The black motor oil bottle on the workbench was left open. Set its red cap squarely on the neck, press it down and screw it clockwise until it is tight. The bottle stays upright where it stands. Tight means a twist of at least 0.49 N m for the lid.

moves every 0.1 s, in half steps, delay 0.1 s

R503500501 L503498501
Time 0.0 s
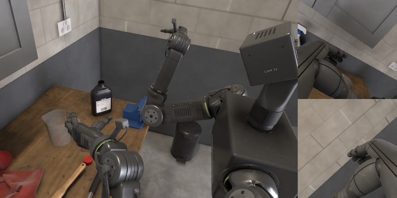C534 R534568496448514585585496553080t513490603i518589604m503589605r489590602l476588586e522634425 L471593365499519598600501501080t513510603i518411604m503411605r489410602l476412586e509636267

hold
Ri501500500r500491501l500498501
Rm501500500r500464495l502480506
Ri502500500m502500500r502446473l505455497
R503498498r502456456l506448473
Rl504466460
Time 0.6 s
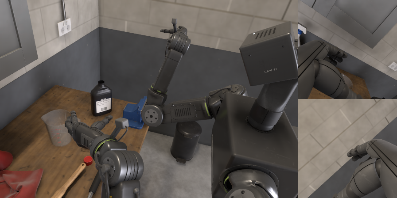C534 R534568496448514585585496552080t513490603i519589604m505589605r490543588l479555589e522634425 L471593365499519598600501501080t513510603i518411604m503411605r489410602l476412586e509636267

hold
Rl500500487
Rr500500498l501500498
R505498501r500500498l500500498
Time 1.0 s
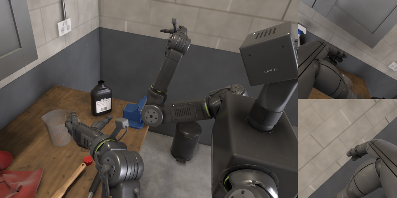C534 R534568496448514585585496552080t513489603i520589604m505589605r491533559l482532552e522634425 L471593365499519598600501501080t513510603i518411604m503411605r489410602l476412586e509636267

R510494506505506501500
R521484509513514502500r500500498l500500499
R530472512523524503500l500501499e526522536
R540454514534532503500e538530557
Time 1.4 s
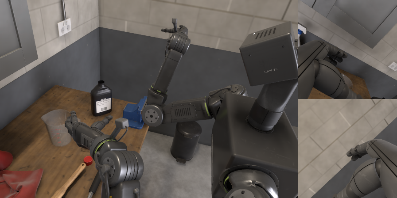C534 R536566497453510588588494548080t513489603i520589604m505589605r491533557l482532551e524636428 L471593365499519598600501501080t513510603i518411604m503411605r489410602l476412586e509636267

R546438512548538500500r500501499e554536573
R546422503563540498500e568538585
R535406489579538493500e586538596
R511394468595530484500e604532604
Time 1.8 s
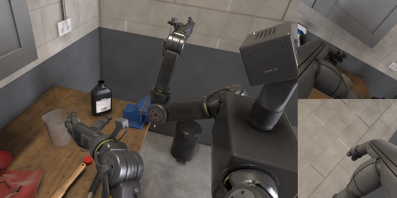C534 R544552499476477594596482520080t513489603i520589604m505589605r491534556l482533550e534642442 L471593365499519598600501501080t513510603i518411604m503411605r489410602l476412586e509636267

R481388447607520473500e621522610
R439398427616506456500e637508613
R392422413618492436500e651488613 L503500498
R338464404614476413500e660466608
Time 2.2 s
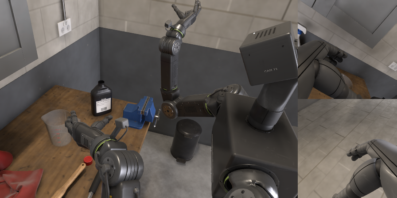C534 R539534489476433570592461495080t513489603i520589604m505589605r491534556l482533550e556644461 L471593365499519598600501501080t513510603i518411604m503411605r489410602l476412586e509636267

R278530400605464382500e660438601
R212640399590462339500e644422585
R182772402576480312500e601430559
R211872408567500313500
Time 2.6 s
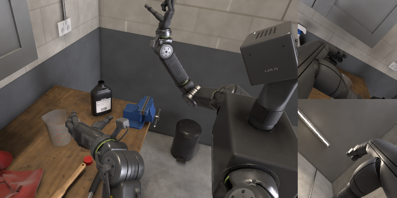C534 R496544470418446518548417471080t513490603i520589604m505589605r491534556l482533550e579634475 L472593365499519598600501501080t513510603i518411604m503411605r489410602l476412586e509636267

R281918410563510329500
R353918402551504345500e471514489
R409888391524498354500e438528473
R443834383491502362500e411530462
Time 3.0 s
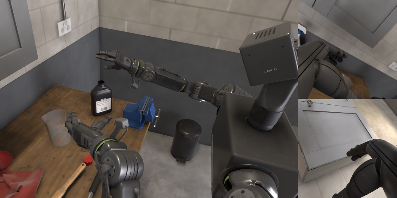C534 R457616453408535516463428441080t513489603i520589604m505589605r491534556l482533550e576636474 L471594365499519598600501501080t513510603i518411604m503411605r489410602l476412586e509636267

R464766373465514375500e388530447
R476696371455528390500e379522438
R481634375456540408500e383512434
R488588387463544424500e391502436
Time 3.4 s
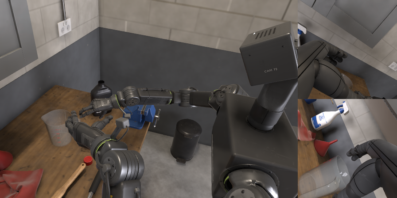C534 R452664433456589509417463458080t513489603i520589604m505589605r491534556l482533550e557641464 L471594365498519598600501501080t513510603i518411604m503411605r489410602l476412586e509636267

R491554406475544441500e407494439
R497534423483540454500e423490447
R498520441490536467500e439488454
R500512456496528477500e454490464
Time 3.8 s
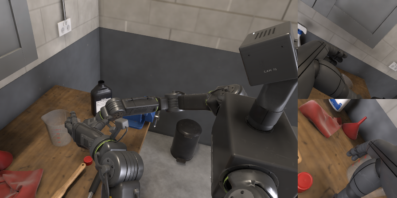C534 R451674416491600501401491486080t513489603i520589604m505589605r491534556l482533550e543640455 L471594364498519598600501501080t513510603i518411604m503411605r489410602l476412586e509636267

R500506472498520485500e467492475
hold
R501500495
hold
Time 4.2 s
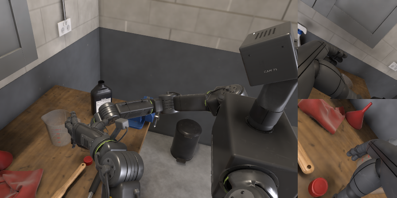C534 R451676412500600500400500497080t513490603i520589604m505589605r491534556l482533550e539639452 L471594364499519598600501501080t513510603i518411604m503411605r489410602l476412586e509636267

hold
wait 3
R504498500
hold
hold
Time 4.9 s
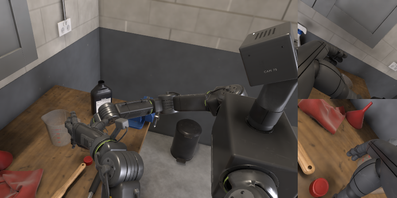C534 R452676412500600500400500497080t513489603i520589604m505589605r491534556l482533550e540639452 L471594364499519598600501501080t513510603i518411604m503411605r489410602l476412586e509636267

hold
R504522500t500503501i500494501m500497500
R506546499t500508501i500488501m500491500
R506566499t500512501i500487501m500488500
R504572500t500511500i500495500m500489500
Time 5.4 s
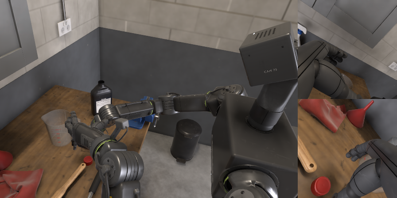C534 R452681411500600500400500497074t513495605i520580606m505584605r491534556l482533550e541641451 L471594364499519598600501501080t513510603i518411604m503411605r489410602l476412586e509636267

R504576500t500504500i500497500m500495500
R504574500t500501500i500501500m500499500
R504560500t500508500i500495500m500496500r500500499
R504542500t500502500i500499500m500498500
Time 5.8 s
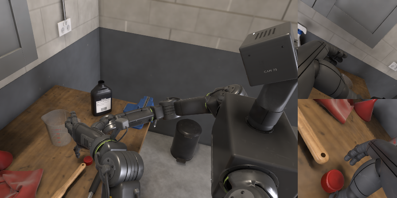C534 R452694411500600500400500497062t513502605i520576606m505577605r491534556l482533550e542646448 L471594364499519598600501501080t513510603i518411604m503411605r489410602l476412586e509636267

R503522501t500509500i500496500m500495500
Rt500498500i500501500m500501500
Rm500501500
Rt500501500i500498500m500497500
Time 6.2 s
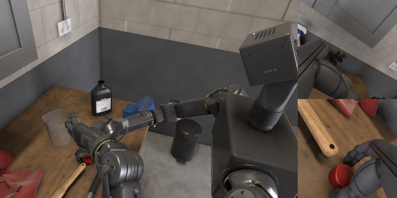C534 R452698411500600500400500497053t513507605i520574606m505573605r491534555l482533550e543647447 L471594364499519598600501501080t513510603i518411604m503411605r489410602l476412586e509636267

Rt500504500i500496500m500495500
Rt500504500m500495500
Rt500504500i500496500m500495500
Rt500504500i500496500m500495500
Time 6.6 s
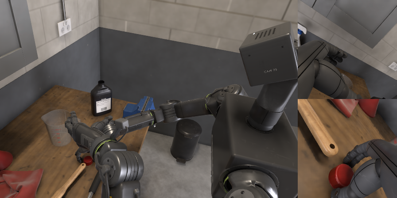C534 R452698411500600500400500497048t513509605i520570606m505569605r491534555l482533550e543647447 L471594364499519598600501501080t513510603i518411604m503411605r489410602l476412586e509636267

Rt500504500i500496500m500495500
Rt500504500i500495500m500495500
Rt500504500i500495500m500495500
Rt500504500i500494500m500495500
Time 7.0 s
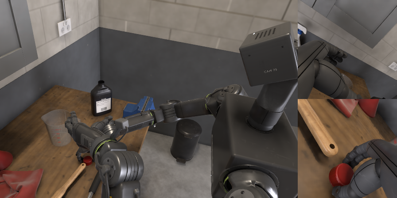C534 R452698411500600500400500497038t513514605i520565606m505563605r491534555l482533550e543647447 L471594364499519598600501501080t513510603i518411604m503411605r489410602l476412586e509636267

Rt499500500i500494500m500497500
R502494499t500501500i500499500m500499500
R502476499500502500500t501515497i499494499m500494498r500500499l501500499
R503452501500504500500t503529492i499489497m500488496r500500497l500500498
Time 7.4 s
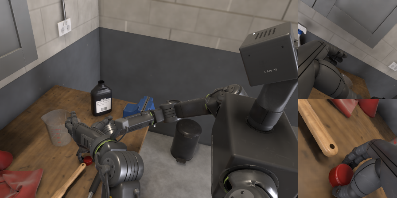C534 R452698411500600500400500497035t513513605i520562606m505561606r491534555l482533550e543647447 L471594364499519598600501501080t513510603i518411604m503411605r489410602l476412586e509636267

R503428501500506500500t504535487i498484495m500484493l501500498
R503410501500506500500t503533488i498483495l501500498e487470517
R501390502500506500500t503534488i498481495m499482493r500500498l501500498e482460520
R502378503500506500500r500500498e477454520
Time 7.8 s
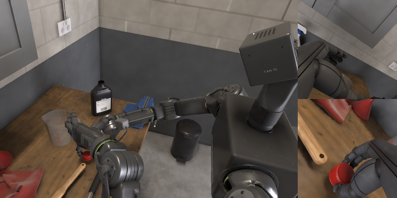C534 R452685411500600500400500500031t513517604i520561605m505560605r492534552l483533547e541642450 L471594364499519598600501501080t513510603i518411604m503411605r489410602l476412586e509636267

R502370508500506500500r500500498l500500498e475442524
R502368511499506498500e471418533
R502368520499506498500t503534487r500500498l500500498e470396540
R503370529499506498500e477384544
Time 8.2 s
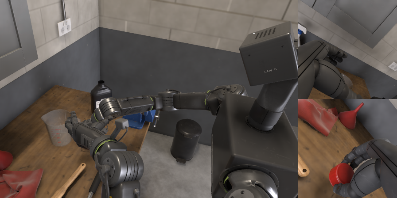C534 R452663413500600500400500504031t513516605i521561605m504559605r492534550l482533545e537629456 L471594364499519598600501501080t513510603i518411604m503411605r489410602l476412586e509636267

R503374542500506500500e488380544
R503380556500508500500r500501498l500501499e502380543
R503392577e515386542
R501408594499506498500e525396539
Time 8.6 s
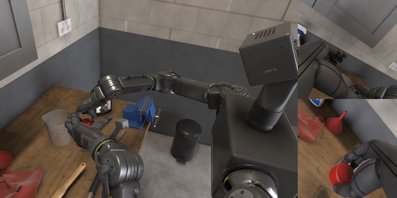C534 R452642420499600500400499508031t513517604i521561606m504559605r492534548l482534544e537609464 L471594364499519598600501501080t513510603i518411604m503411605r489410602l476412586e509636267

R501428610499506498500e533418537
R500444620500508500500
R502460626500508500500
R502472631500508500500
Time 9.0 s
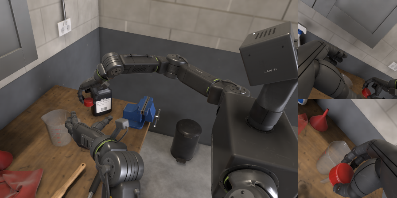C534 R452630439500600500401500512030t513517604i521561606m504559605r492534548l482534543e543598470 L471594365499519598600501501080t513510603i518411604m503411605r489410602l476412586e509636267

R502482631500506500500
R502488631500506500500
R502492631501506502500
R502496631503508501500e506494503 Le499500503
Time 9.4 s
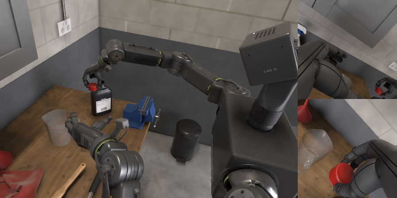C534 R451627462500600499401501516030t513517604i521561606m504559605r492534548l482534543e547598473 L471594365499519598600501501080t513510603i518411604m503411605r489410602l476412586e509636267

R502498631i496481494r500501499l500501499e499492498
R503500628503506501500
R501502622501506502500
R501502610501508502500
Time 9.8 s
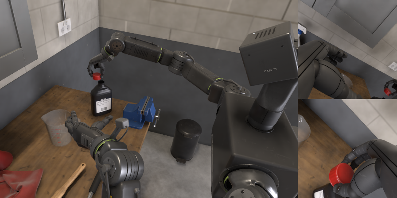C534 R451627485500600500402500519031t513517604i520561606m504559605r492535547l482535543e547597472 L471594365499519598600501501080t513510603i518411604m503411605r489410602l476412586e509636267

R501502597
R500500581503506501500
R501500550
hold
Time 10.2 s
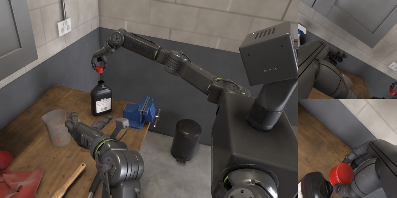C534 R451627503500600499403500523031t513517604i520561605m504559605r492535547l482535543e540596468 L471594365498519598600501501080t513510603i518411604m503411605r489410602l476412586e509636267

hold
hold
hold
hold
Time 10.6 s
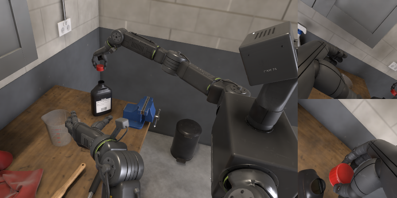C534 R451627504500600500403500523031t513517604i520561605m504559605r492535547l482535543e540595467 L471593365499519598600501501080t513510603i518411604m503411605r489410602l476412586e509636267

hold
hold
R503498494
Rt502534487m501483494r499501500
hold
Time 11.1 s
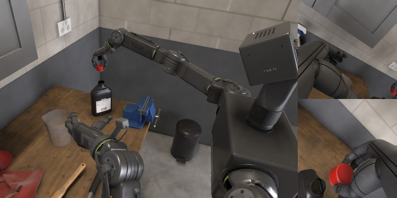C534 R451628504500600500403500523031t513517604i520561605m504559605r492535547l482535543e540595468 L471594365499519598600501501080t513510603i518411604m503411605r489410602l476412586e509636267

hold
R509514492
R514534488
R514552488
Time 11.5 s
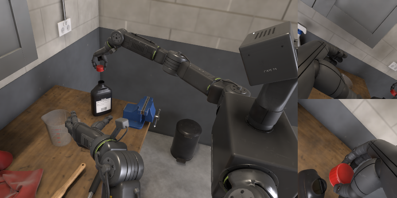C534 R451630503500600500403500523031t513517604i520561605m504560605r491536547l482535543e542597469 L471594365499519598600501501080t513510603i518411604m503411605r489410602l476412586e509636267

R509558492
R505556497
R502550496
R502538496
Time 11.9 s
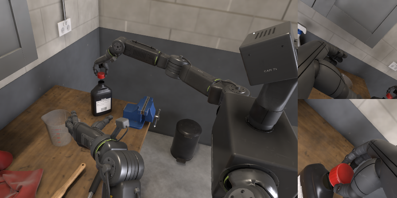C534 R452640503500600500403500523031t513517604i520561605m504560605r491536547l482535543e544602471 L471594365499519598600501501080t513510603i518411604m503411605r489410602l476412586e509636267

R502526496
R503514498
hold
hold
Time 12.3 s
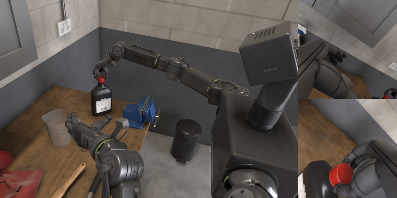C534 R452644503500600500403500523031t513517604i520561605m504560605r491536547l482535543e544604471 L471593365499519598600501501080t513510603i518411604m503411605r489410602l476412586e509636267

hold
R502500496
R502502496
R503506498
R503508498
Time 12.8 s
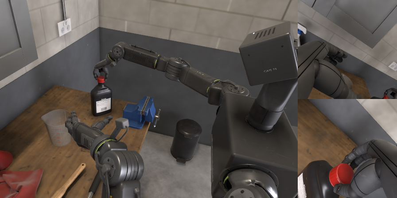C534 R452644503500600500403500523031t513517604i520561605m504560605r491536547l482535543e544605471 L471594365499519598600501501080t513510603i518411604m503411605r489410602l476412586e509636267

R503508498
R502508496
R502506496
R502506496
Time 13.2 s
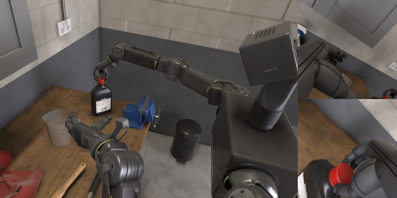C534 R452646503500600500403500523031t513517604i520561605m504560605r491536547l482535543e544605471 L471594365499519598600501501080t513510603i518411604m503411605r489410602l476412586e509636267

hold
hold
hold
R503504498
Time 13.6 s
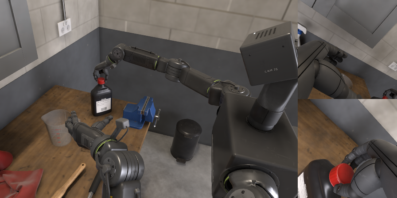C534 R452646502499600500403499523031t513517604i520561605m504560605r491536547l482535543e544605471 L471593365499519598600501501080t513510603i518411604m503411605r489410602l476412586e509636267

R503506498499502498500
R503506498499514498500
R503506498499528498500
R503506498500540500500
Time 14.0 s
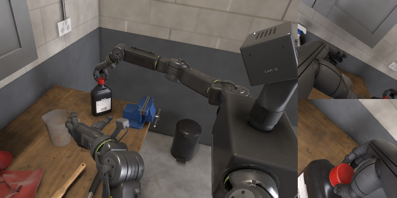C534 R452646502500600500405500530031t511517604i520561605m504560605r491536547l482535543e545605471 L471593364499519598600501501080t513510603i518411604m503411605r489410602l476412586e509636267

R504506500500548500500
R504506500500558500500
R504506500499564498500
R503506498499568498500
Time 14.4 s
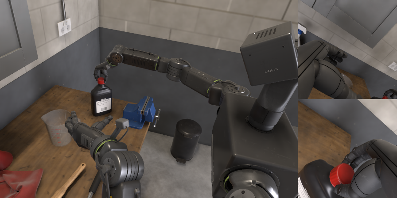C534 R452646502499600500419500558031t511517604i520560605m504560605r491536547l481535543e545605471 L471594364499519598600501501080t513510603i518411604m503411605r489410602l476412586e509636267

R503506498499568498500e471492478
R503506498502568499500
R503506498502568499500
R503504498501566497500
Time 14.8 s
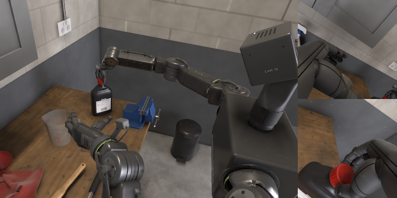C534 R452646502499600500448499585031t511517604i520560605m504560605r491536547l481535543e540604467 L471593365499519598600501501080t513510603i518411604m503411605r489410602l476412586e509636267

R503504498499560498500t506534487i497481494
R503504498499552498500
R505504497500544500500
R505504497500530500500
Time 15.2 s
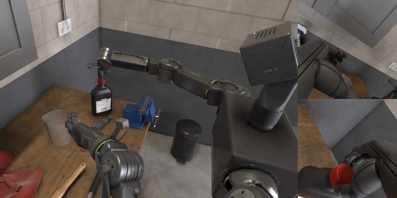C534 R452646502500600500478500598031t512517604i520560605m504560605r491536547l481535543e533603461 L471594365499519598600501501080t513510603i518411604m503411605r489410602l476412586e509636267

hold
R503504498
hold
hold
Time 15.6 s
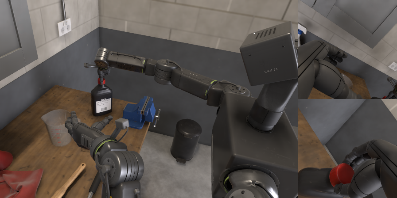C534 R453646502500600500485500599031t512517604i520561605m504560605r491536547l481535543e531603459 L471593364499519598600501501080t513510603i518411604m503411605r489410602l476412586e509636267

Rt504527492i498485496m500487495
Rt501509499i499495499m501495499
Rt500499500i500501500m500501500
Rt500499500i500501500
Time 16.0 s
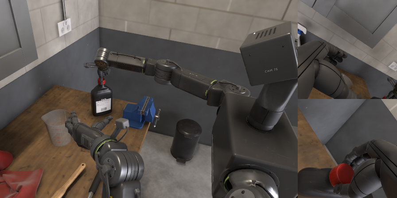C534 R453646502500600500485500599033t512515605i520562605m504561605r491536547l481535543e531603459 L471593364499519598600501501080t513510603i518411604m503411605r489410602l476412586e509636267

Rt500499500i500502500m500502500
Rt500498500i500502500m500502500
Rt500494499i500505500m500505500r500499501l500499501
Rt501491500i500510500m501511500
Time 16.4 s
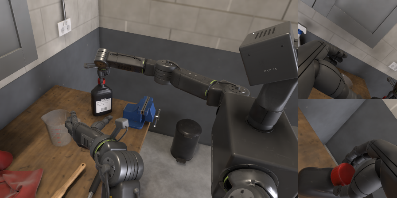C534 R452647502500600500485500599039t512512604i520565605m504564606r491536547l481535543e531603459 L471594365499519598600501501080t513510603i518411604m503411605r489410602l476412586e509636267

Rt501491500i500510500m501511500r500498505l501498504
Rt500495500i500506500m501507500r500499504l501499503
R503498498t500498500l501499505
Rr500500502
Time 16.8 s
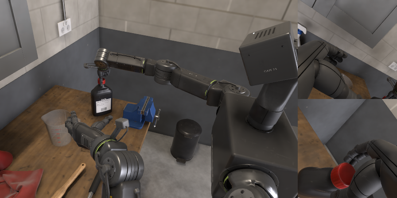C534 R452647502500600500485500599056t513505604i520574605m505574606r491534551l482533547e531603459 L471593365499519598600501501080t513510603i518411604m503411605r489410602l476412586e509636267

R503498498500496500500l500500503
R502498499500472500500t500501500r500500502
R502498499500444500500l500500501
R503496501500420500500r500500502e557500555
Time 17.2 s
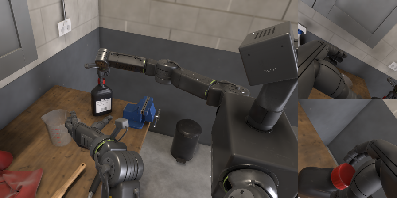C534 R452647502500600500471500596056t512505604i520574605m505574606r491534554l482533549e534603462 L471594364499519598600501501080t513510603i518411604m503411605r489410602l476412586e509636267

R504496500500410500500
R503494501500402500500
R502496499498398501500r500500501
R499494498499400503500
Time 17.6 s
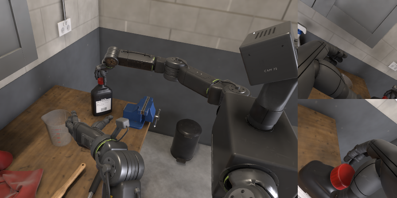C534 R452647502501600500424501565056t513505604i520574605m505574606r491534555l482533550e543604470 L472593365499519598600501501080t513510603i518411604m503411605r489410602l476412586e509636267

R500494500499406503500
R502494499499412503500
R502494499499422503500
R502498496499448503500
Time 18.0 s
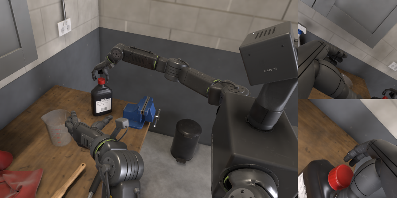C534 R452646503501600500401501517056t513505604i520574605m505574606r491534555l482533550e542605469 L471594365499519598600501501080t513510603i518411604m503411605r489410602l476412586e509636267

R501498495501474502500
hold
hold
hold
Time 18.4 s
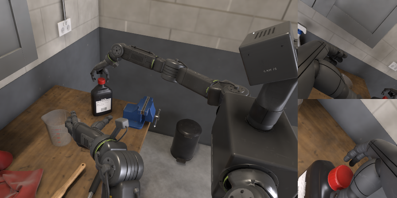C534 R451646502500600500400500506056t513505604i520574605m505574606r491534555l482533550e540605467 L471593365499519598600501501080t513510603i518411604m503411605r489410602l476412586e509636267

hold
hold
R503498498
hold
R503496498
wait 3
R505498497t500503500i500498500m500497500
R507498496t500504500m500498499
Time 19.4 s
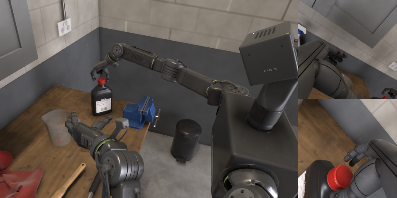C534 R451646503500600500400500506055t513505604i520574605m505574606r491534555l482533550e540605467 L471594365499519598600501501080t513510603i518411604m503411605r489410602l476412586e509636267

Rt501514499i499494500m500493499r500500498l501500499
R507498496t500504500i500496500m500496500r501500500l501500500
Rt500504500i500496500m500495500
Rt500498500i500495500m500495500r500500501l500500501
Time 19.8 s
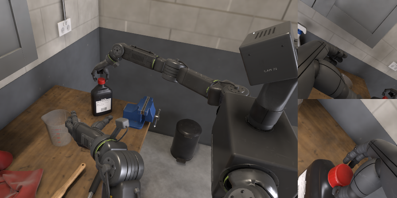C534 R452646502500600500400500506042t513513604i520568605m505567605r492534555l483533550e541605468 L471593365499519598600501501080t513510603i518411604m503411605r489410602l476412586e509636267

Ri500495500m500495500
Ri500495500m500495500
Rt500499500i500495500m500495500
Ri500494500m500495500
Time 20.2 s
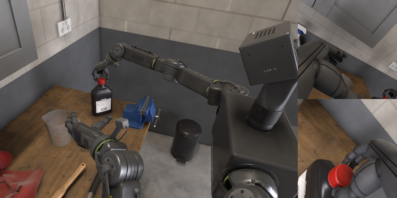C534 R452646502500600500400500506038t513511604i520562606m505561605r492534555l482533550e541605468 L471594365499519598600501501080t513510603i518411604m503411605r489410602l476412586e509636267

Ri500494500m500495500
Rt500505500i500497500m500498500
Rt501517498i499493498m500494498r500500498l500500498
Rt502528494i498488496m500490496
